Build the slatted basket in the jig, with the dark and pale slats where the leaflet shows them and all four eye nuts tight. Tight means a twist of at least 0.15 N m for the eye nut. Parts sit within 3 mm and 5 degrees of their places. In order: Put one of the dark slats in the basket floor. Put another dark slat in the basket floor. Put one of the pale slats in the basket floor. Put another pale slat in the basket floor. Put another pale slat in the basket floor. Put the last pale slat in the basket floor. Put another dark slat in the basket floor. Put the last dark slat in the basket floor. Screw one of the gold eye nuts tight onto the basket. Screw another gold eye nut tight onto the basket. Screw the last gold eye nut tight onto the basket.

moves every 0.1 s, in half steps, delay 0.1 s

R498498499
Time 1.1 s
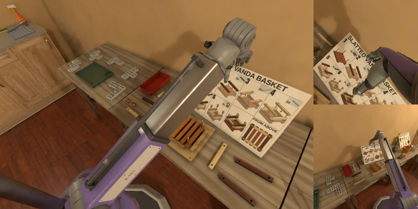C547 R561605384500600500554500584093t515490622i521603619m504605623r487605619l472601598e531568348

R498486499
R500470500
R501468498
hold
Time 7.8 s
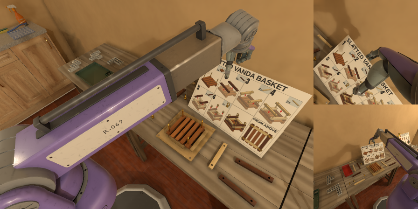C547 R561600384500600500554500584093t515490622i523603619m506605623r491532578l481532571e528553346

R507514453500502500500t500506500i500495502m500494500
R512532432500504500500t500509500i500492502m500491500
R514550419500504500500t500510500i500490503m500490500
R513564413500504500500t500511500i500491502m500489500
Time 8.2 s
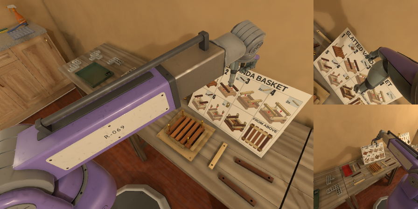C547 R564607372500600500556500583081t515499622i523595621m506596623r491532578l481532571e529559336

R513570411500504500500t500511500i500493502m500489500
R513568413500504500500t500510500i500492501m500489500
R511566417498504499500t500508500i500491500m500489500
R510568421498504499500t500506500i500490500m500489500
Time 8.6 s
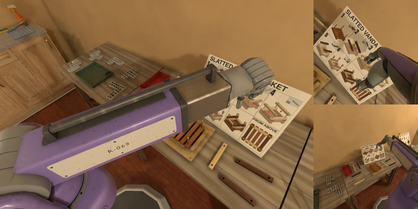C547 R566620355500600501558499581059t515510622i523586623m506584623r491532578l481532571e529569324

R510572421497504500500t500505500i500490500m500489500
R514570419500506500500t500505500i500490500m500495500
R515568417500506500500t500506500i500496500m500496500
R512570418t500507500i500496500
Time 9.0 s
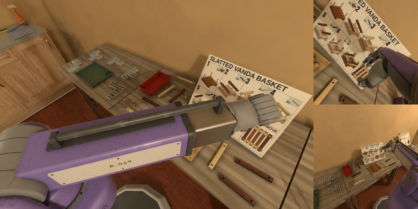C547 R569636338500600501561499579041t515517622i523573623m506573623r491532578l481532571e531582310

R510572421497504500500t500500499i500496499m500496499r500499499
R513568423t501512497i500490499m500492498r500499496l501500497
R515564425498504499500t500501500i501500500m500501500r500500499l501500500
R512550439498504499500t500504500i500501500m501500500
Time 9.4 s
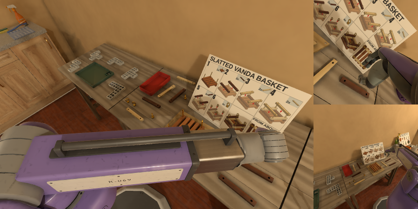C547 R572651321500600500563500578026t516525621i523567622m506567622r491531577l482532569e533594296

R507532456t499498501i500504500m500504501
R503518475i500502500r500500501
R501506488500502500500
hold
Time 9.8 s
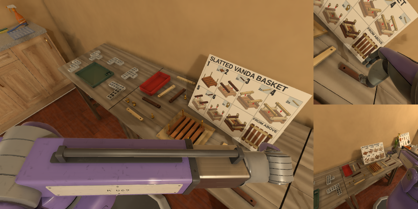C547 R574658313500600500565500576031t515525622i524571623m506570623r491531578l482532570e535601288

hold
hold
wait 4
R497520498
R496540495500498500500
